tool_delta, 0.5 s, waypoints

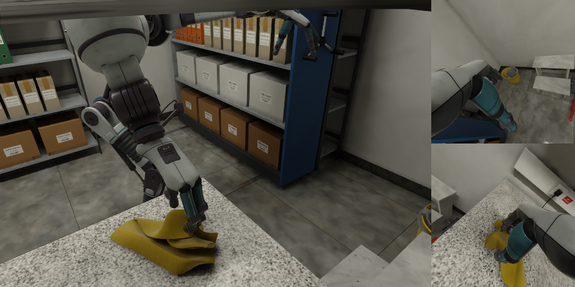R -84 420 460, -1 100 0, 61 1 -79, 60, tips 21 18 153, 30 98 155, 6 98 154. L 301 220 1126, 0 100 0, -98 0 18, 119, tips 22 14 152, 30 -130 154, 6 -130 154. Camera 1339, -2 48 87, 100 3 0

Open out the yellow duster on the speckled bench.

R503502525499500500501t500500500i500499499m500500500 L500500500
